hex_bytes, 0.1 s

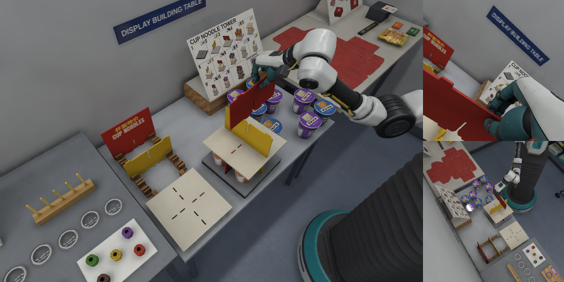R 150 534 623, -10 99 11, -70 -14 70, 0, tips 15 39 124, 23 53 125, 6 53 125, -10 43 56, -22 42 51. Base. Camera 975, 0 80 60, 100 0 0

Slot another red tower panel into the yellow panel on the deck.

8067EE8837DE82A7E9FFF800800800800800800800800800800800800800800800800800800
